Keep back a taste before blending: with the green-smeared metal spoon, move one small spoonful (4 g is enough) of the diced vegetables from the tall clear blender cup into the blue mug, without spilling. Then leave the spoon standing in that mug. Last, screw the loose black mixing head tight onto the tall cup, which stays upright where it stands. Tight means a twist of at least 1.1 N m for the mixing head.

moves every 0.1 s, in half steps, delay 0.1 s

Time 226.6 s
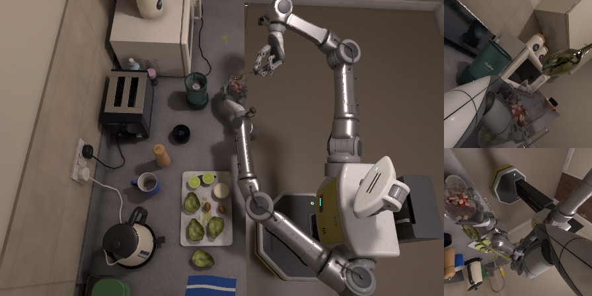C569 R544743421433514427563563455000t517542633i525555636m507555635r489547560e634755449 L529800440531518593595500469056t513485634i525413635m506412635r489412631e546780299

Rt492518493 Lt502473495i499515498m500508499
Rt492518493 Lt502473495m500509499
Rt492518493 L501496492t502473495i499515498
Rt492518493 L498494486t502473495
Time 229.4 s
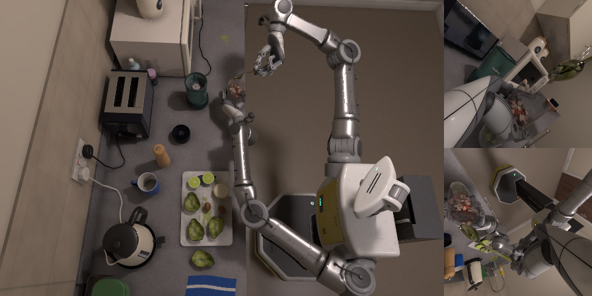C569 R544743421433514427563563455000t517542633i526555636m507555635r489547560e634755449 L528800434531518593595500469054t513484634i525414635m507413635r489412632e542782293

Rt492518493 Lt502472494
Rt492518493 Lt502472494
Rt492518493i497490496 Lt502472494
Rt492518493 Lt502472494
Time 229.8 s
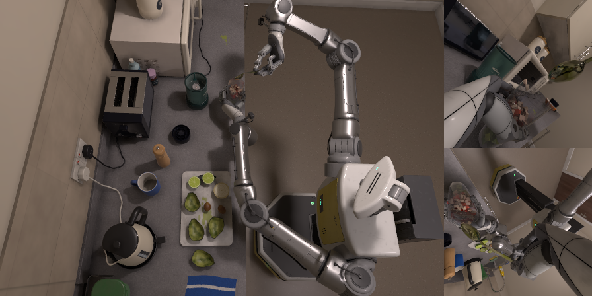C569 R544743421433514427563563455000t517542633i526555635m507555635r489547560e634755449 L528800434531518593595500469054t513484634i525414635m507413635r489412632e542782293

Rt492518493 Lt502472494
Rt492518493 Lt502472494
Rt492518493 Lt502472494
Rt492518493 Lt502472494
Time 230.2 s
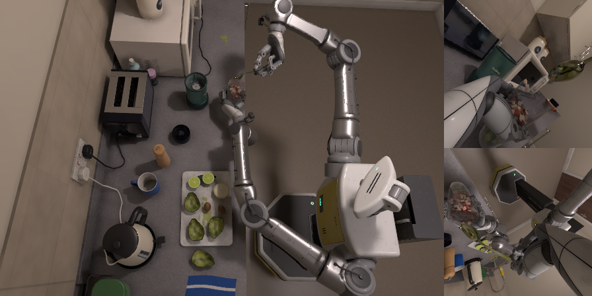C569 R544743421433514427563563455000t517542633i527555636m507555635r489547560e634755449 L528800434531518593595500469054t513484634i525414635m507413635r489412632e542782293

Rt492518493 Lt502472494
Rt492518493 Lt502472494
Rt492518493 Lt502472494
Rt492518493 Lt502472494
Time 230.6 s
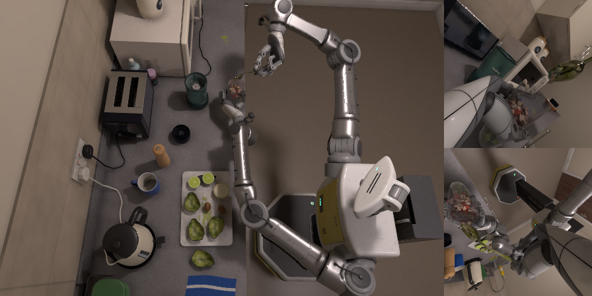C569 R544743421433514427563563455000t517542633i527555636m507555635r489547560e634755449 L528800434531518593595500469054t513484634i525414635m507413635r489412632e542782293

Rt492518493 Lt502472494
Rt492518493 Lt502472494
Rt492518493 Lt502472494
Rt492518493 Lt502472494
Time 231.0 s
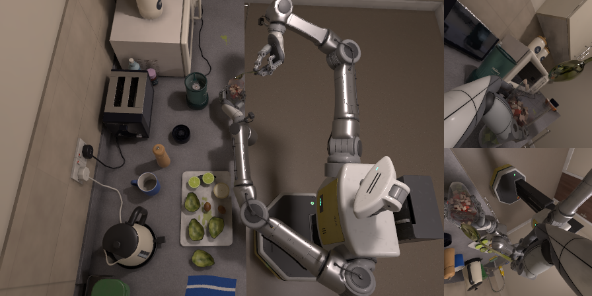C569 R544743421433514427563563455000t517542633i527555636m507555635r489547560e634755449 L528800434531518593595500469054t513484634i525414635m507413635r489412632e542782293

Rt492518493 Lt502472494
Rt492518493m499494497 Lt502472494
Rt492518493 Lt502472494
Rt492518493 Lt502472494
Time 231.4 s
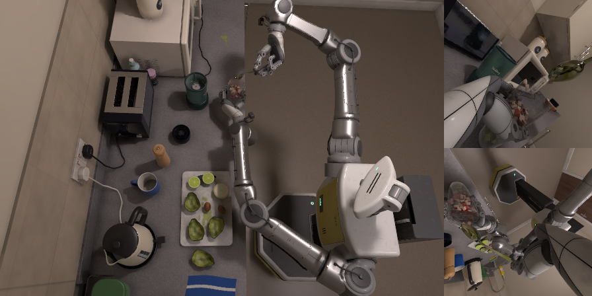C569 R544743421433514427563563455000t517542633i527555636m507555635r489547560e634755449 L528800434531518593595500469054t513484634i525414635m507413635r489412632e542782293

Rt492518493 Lt502472494
Rt492518493 Lt502472494
Rt492518493 Lt502472494
Rt492518493 Lt502472494
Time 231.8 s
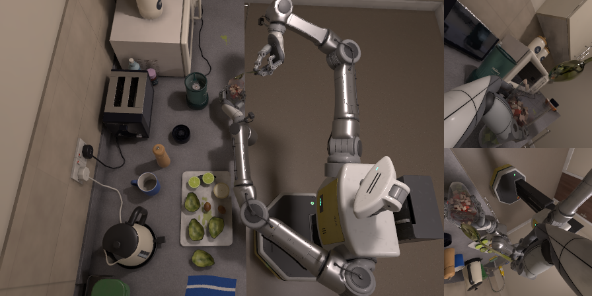C569 R544743421433514427563563455000t517542633i527555636m507556635r489547560e634755449 L528800434531518593595500469054t513484634i525414635m507413635r489412632e542782293

Rt492518493 Lt502472494
Rt492518493 Lt502472494
Rt492518493 Lt502472494
Rt492518493 Lt502472494
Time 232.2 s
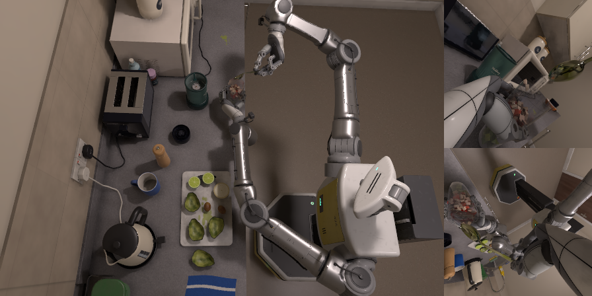C569 R544743421433514427563563455000t517542633i527556636m507556635r489547560e634755449 L528800434531518593595500469054t513484634i525414635m507413635r489412632e542782293

Rt492518493 Lt502472494
Rt492518493 Lt502472494
Rt492518493 Lt502472494
Rt492518493 Lt502472494
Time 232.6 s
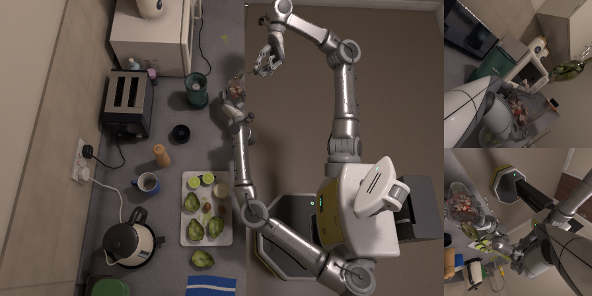C569 R544743421433514427563563455000t517542633i527556636m507556635r489547560e634755449 L528800434531518593595500469054t513484634i525414635m507413635r489412632e542782293

Rt492518493 Lt502472494
Rt492518493 Lt502472494
Rt492518493 Lt502472494
Rt492518493 Lt502472494
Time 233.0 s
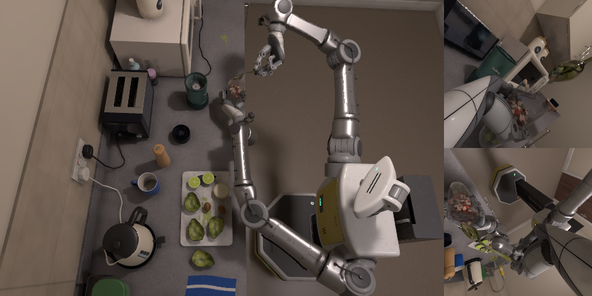C569 R544743421433514427563563455000t517542633i527556636m507556635r489547560e634755449 L528800434531518593595500469054t513484634i525414635m507413635r489412632e542782293

Rt492518493 Lt502472494
Rt492518493 Lt502472494
Rt492518493 Lt502472494
Rt492518493 Lt502472494
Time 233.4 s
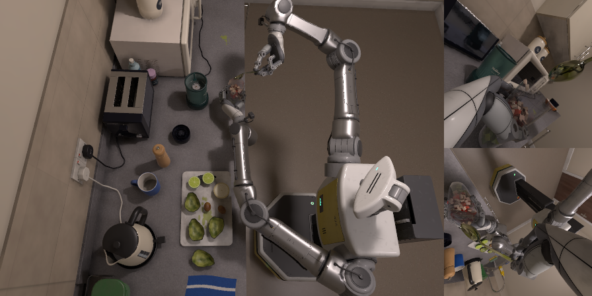C569 R544743421433514427563563455000t517542633i527556636m507556635r489547560e634755449 L528800434531518593595500469054t513484634i525414635m507413635r489412632e542782293

Rt492518493 Lt502472494
Rt492518493 Lt502472494
Rt492518493 Lt502472494
Rt492518493 Lt502472494
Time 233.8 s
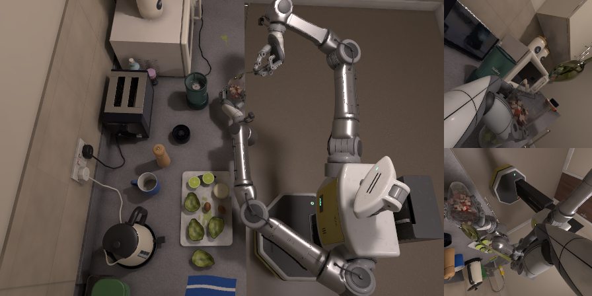C569 R544743421433514427563563455000t517542633i527556636m507556635r489547560e634755449 L528800434531518593595500469054t513484634i525414635m507413635r489412632e542782293

Rt492518493 Lt502472494
Rt492518493 Lt502472494
R502498498498500498500t492518493 Lt502472494
R500502500497498495500t492518493 Lt502472494
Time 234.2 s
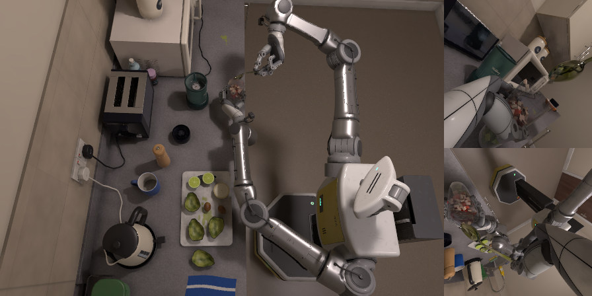C569 R544743421433514427563563455000t517542633i527556636m507556635r489547560e634755449 L528800434531518593595500469054t513484634i525414635m507413635r489412632e542782293

R497506504494494489500t492518493 Lt502472494
R493512505489490482500t492518493 Lt502472494
R493522505487490480500t492518493 Lt502472494
R495536503489492482500t492518493 Lt502472494
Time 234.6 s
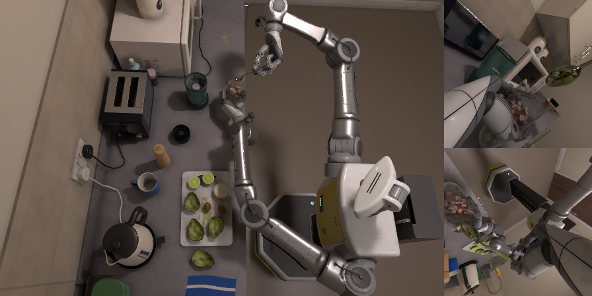C569 R543745423438515423570555454000t517542633i527556636m507556635r489547560e631752448 L528800434531518594595500469054t513484634i525414635m507413635r489412632e542782293

R498546502494496489500t492518493 Lt502472494
R500550500497498495500t492518493 Lt502472494
R502548498t492518493 Lt502472494
R502542498502500500500t492518493 Lt502472494
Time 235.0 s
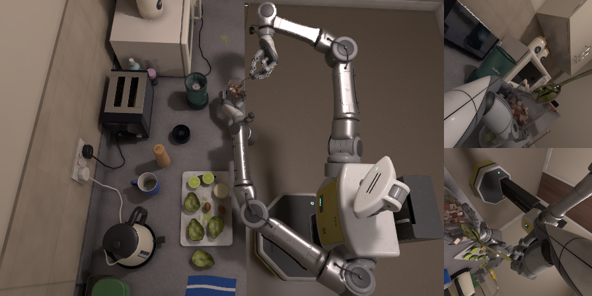C569 R542755423443516420577545454000t517542633i527555636m507556635r489547560e630751448 L528800434531518593595500469054t513484634i525414635m507413635r489412632e542782293

R502534498504500503500t492518493 Lt502472494
R503528496505500505500t492518493 Lt502472494
R505524495505500507500t492518493 Lt502472494
R505520495507502507500t492518493 Lt502472494
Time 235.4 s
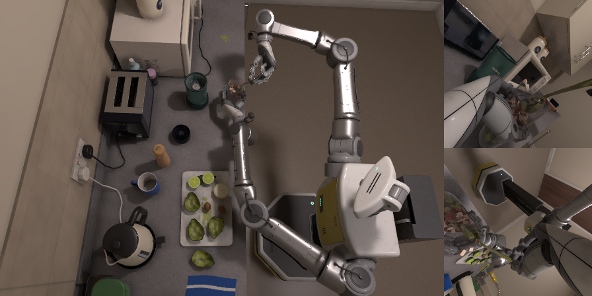C569 R542763424443516420576547455000t517542633i527555636m507556635r489547560e631753449 L528800434531518593595500469054t513484634i525414635m507413635r489412632e542782293

R507520495507500507500t492518493e510502500 Lt502472494
R505520497507500509500t492518493m499493497 Lt502472494
R505520497509500509500t492518493 Lt502472494
R503520496509500509500t492518493 Lt502472495
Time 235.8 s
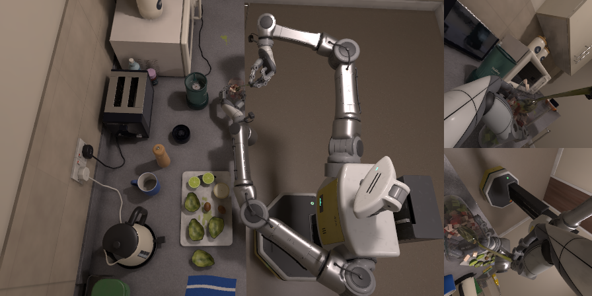C569 R542768423441516421573554457000t517542633i526555635m507556635r489547560e634755449 L528800434531518593595500469054t513483634i525414635m507413635r489412632e542782293

R502520498507500509500t493518492m499492496 Lt502472495
R500520500507500509500t493518492 Lt502472494
R500518500509500509500t493518492 Lt502472494
R503514496512500514500t493518493 Lt502472494
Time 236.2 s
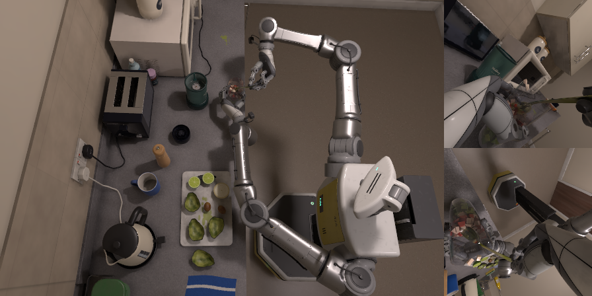C569 R542773423440516421569561460000t517542633i526555635m507556635r489547560e637757449 L527800434531518593595500469054t513483634i525414635m507413635r489412632e542782293

R509508493515502519500t493519493i497490496m499494497 Lt502472494r500504499
R516502488519502521500t493519493 Lt502472494
R521500485521500524500t493520492 Lt502472494
R523500481520500525500t493520492 Lt502472495
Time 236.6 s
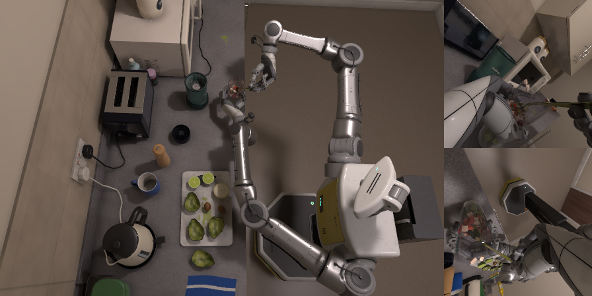C569 R543775422438516424560573467000t517541634i527555635m507554635r489547560e642762449 L528800434531518593595500469054t513484634i525414635m507413635r489412631e542782293

R525502482520500527500t493520492 Lt502472495
R525504482520498527500t493520492 Lt502471495
R523508483520498527500t493520492e538532490 L500500498500500498500t502471495
R521510483520500527500t493520492e540536490 Lt502471495
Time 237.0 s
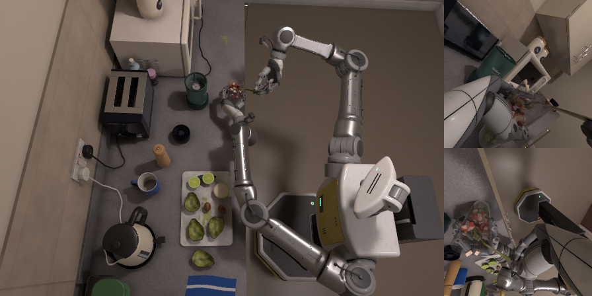C569 R548776419435515426544588479000t517541634i527555635m507554635r489547560e650772449 L528800434531518594595501469054t513484634i525415635m507413635r489412631e542783293

R521512483520500527500t493520492 Lt502471494
R521514485522500528500t493520492 Lt502472494
R518514487522500528500t493519493 L503498496t502472494
R516516488524500530500t493519493 Lt502472494
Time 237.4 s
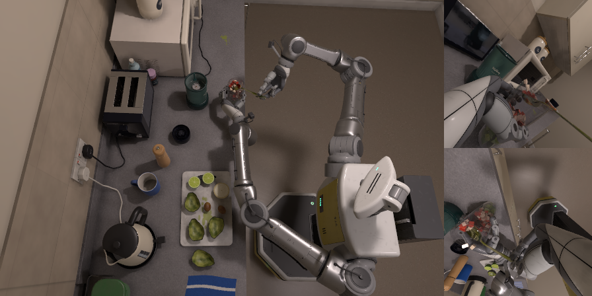C569 R552779416432513428525597494000t517542633i527555636m507555635r489547560e659780446 L527800434531517594595500469054t513484634i525415635m507413635r489412631e542783293

R512516490523500532500t493519493 Lt502472494
R511516492525500532500t493519492 Lt502472494
R509516493525500532500t493519492 Lt502472495
R505518495525500532500t493519492e528554474 Lt502472495
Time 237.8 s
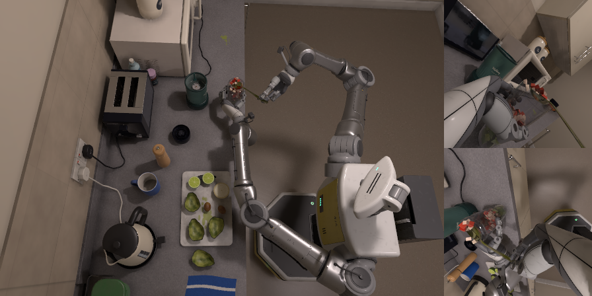C569 R554782414429509430502599511000t517542634i527555636m507555635r489547560e666791442 L527800434531517594595500469054t513484634i525415635m507413635r489412631e542782293

R502520498523500532500t493519492e527554472 Lt502472495
R500520500524500530500t493519492i496489495 Lt502472494
R498520502524500530500t493519492 Lt502472494
R493520503522500528500t493519492 Lt502472494
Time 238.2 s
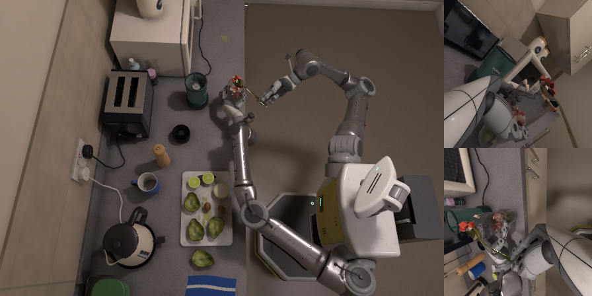C569 R554787414428505431478593529000t517542633i527555636m507555635r489547560e671803436 L528800434531517594595500469054t513484634i525415635m507413635r489412631e542782293

R495516503519500523500t493518492 Lt502472495
R497512504513500518500t493518492i496488495 Lt502472495
R500506500508500511500t493518493 Lt502472494
R500502498t493519493 Lt502472494
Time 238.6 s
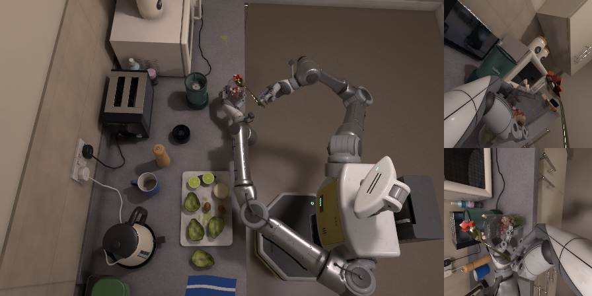C569 R552791415428501431463583541000t517542633i527555635m507555635r489547560e672814431 L527800434531517594595500469054t513484634i525415635m507413635r489412631e542782293

Rt493519493 Lt502472494
Rt493519493 Lt502472495
R502496498t493519492 Lt502472495
Rt493519492 Lt502472494
